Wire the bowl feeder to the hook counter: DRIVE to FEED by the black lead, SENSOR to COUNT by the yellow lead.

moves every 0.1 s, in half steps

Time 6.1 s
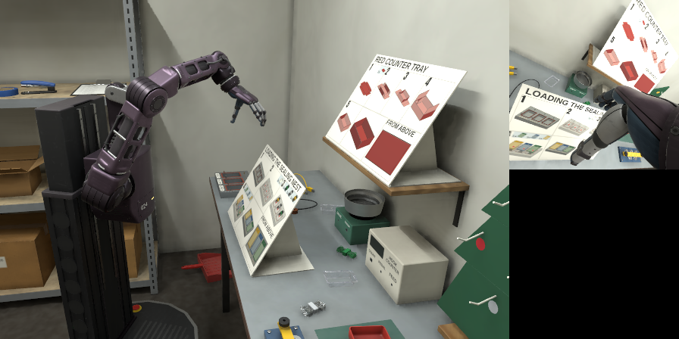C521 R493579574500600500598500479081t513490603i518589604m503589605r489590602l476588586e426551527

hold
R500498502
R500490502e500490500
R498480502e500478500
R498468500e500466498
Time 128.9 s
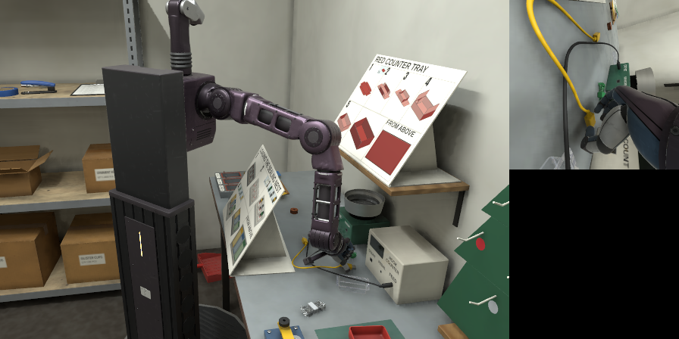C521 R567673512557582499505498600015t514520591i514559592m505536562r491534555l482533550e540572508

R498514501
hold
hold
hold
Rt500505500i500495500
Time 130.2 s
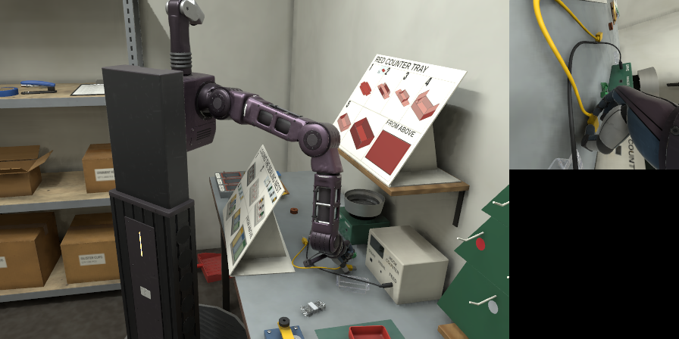C521 R567675512556583499505498600007t514523590i515549592m505536562r491534555l482532550e540574508

Rt501508497i501495496m500500497r500500497l500500498
hold
Rt500506498i501493497m500500497l501500498
Rm500500497r500500498l501500498
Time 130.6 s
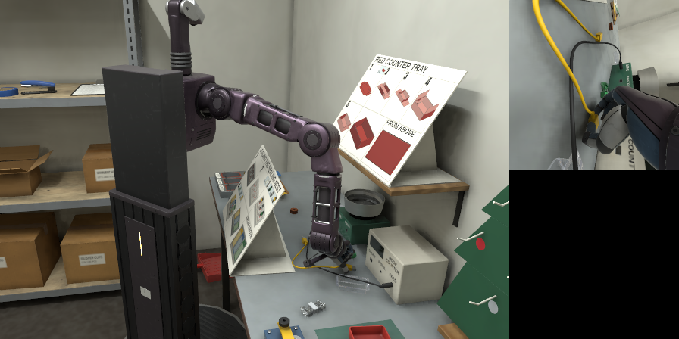C521 R567675512556583499505498600005t515526590i515549591m505536559r492533553l483533548e540574508

Rr500500498
Rm500500497r500500498l500500498
Rt501509496i502489494r500500498l500500498
Rt501512494i503486491m500500497r500500498
R501498502t501513494r500501498l500501498
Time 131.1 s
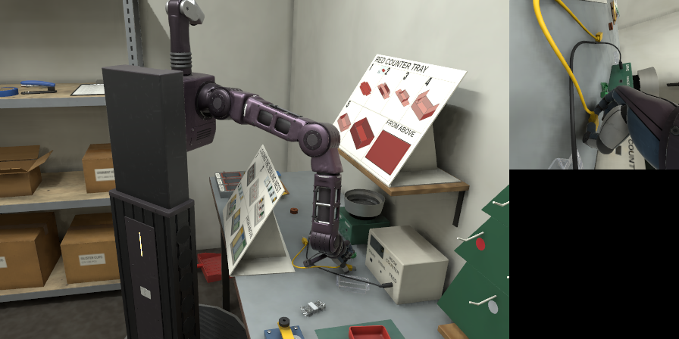C521 R567675512556583499505498600004t514526590i515549592m505536554r492533550l482533545e540574508

R501496502t501514494i503485491m500501498
hold
R498496501m500501499r500501499l500501499
hold
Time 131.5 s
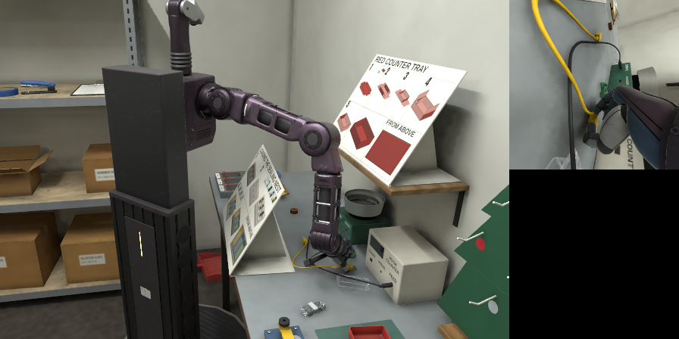C521 R567675512556583499505498600005t514526590i516549592m505537553r492534548l482534544e540574508

hold
hold
Rt502514493r500501499
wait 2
R499494503
R497488504
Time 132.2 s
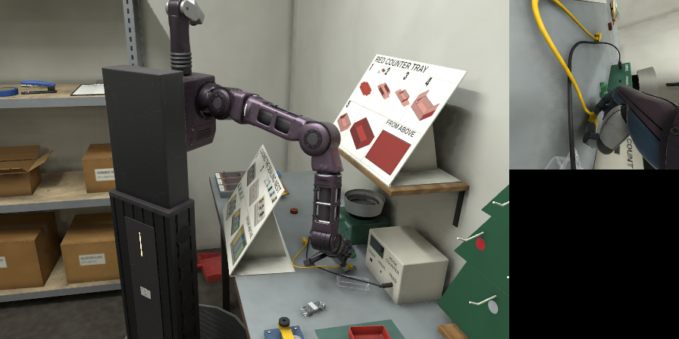C521 R567674512556583499505498600005t514526590i516549592m505538553r492536547l482535543e540573508

R496478502499498498500
R496470502500494496500
R501460502500486491500
R504454505500480487500
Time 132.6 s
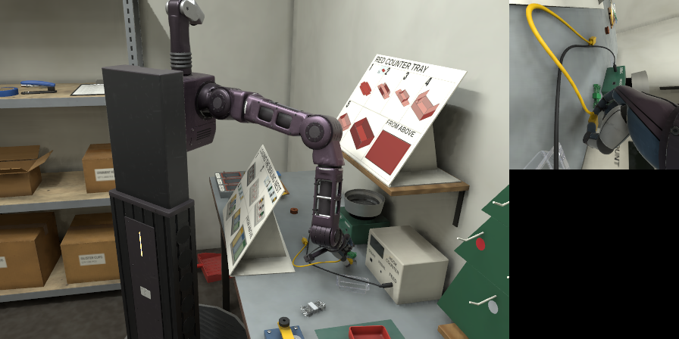C521 R567669512559581502500498600005t514526590i516549592m505538553r492536547l482535543e541568508

R507456505499476483500
R510462506499474485500
R510472506498478487500
R509480505500486491500
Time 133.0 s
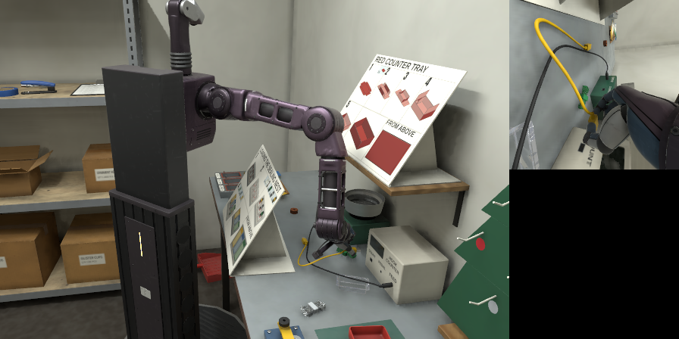C521 R569661513566575511483500599005t514526590i516549592m505538553r492536547l482535543e541564508

R504490503500494496500
hold
hold
hold
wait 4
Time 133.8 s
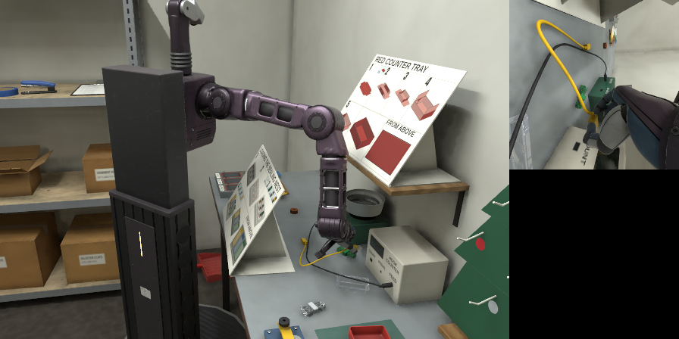C521 R570659513567573513481500598005t514526590i516549592m505538553r492536547l482535543e542563508

R503508496502500499500
R508520489503502496500
R515532480503504496500t503514494i503485490
R518536478505506496500
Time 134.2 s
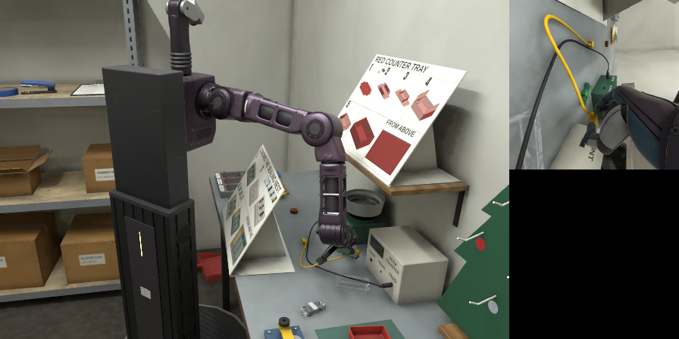C521 R571662512568572514481499598005t514526590i516549592m505538553r492536547l482535543e540569508

R519528484
R518514496
R514504502
R509500505
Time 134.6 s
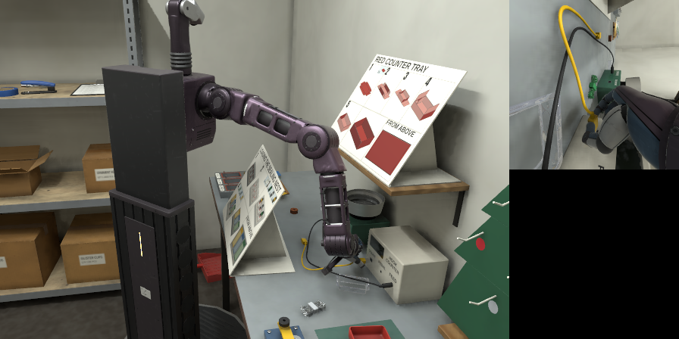C521 R575667509569571514483497599005t515526591i515549592m505538553r492536547l482535543e539576507

R504500503
hold
hold
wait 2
R501498502495496498500t502516492i504484489
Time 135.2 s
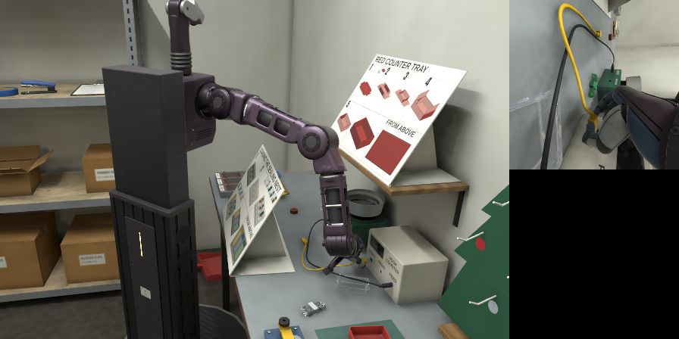C521 R576668509569571514484497599005t515525591i515549592m505538553r492536547l482535543e539576507

R501496502489492496500i504484488
R501498502485492496500
R499500503485492496500
R499498503490494498500
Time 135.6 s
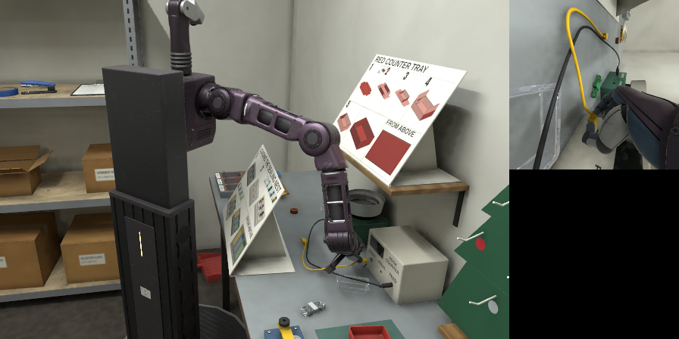C521 R576668509570570511478507597005t515526591i515549592m505538553r492536547l482535543e540573507

hold
hold
R499500503
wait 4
R502500504
